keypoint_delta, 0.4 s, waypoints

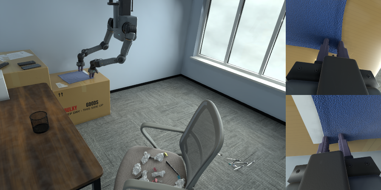R -778 977 2489, -16 97 16, -72 0 -69, 28. L -585 976 2289, -23 94 23, 72 0 69, 25. Base. Camera 1514, 3 46 89, 100 -6 0

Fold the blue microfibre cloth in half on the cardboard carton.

R501507500497500498503500505 L500506501502501499502502499 B500500500
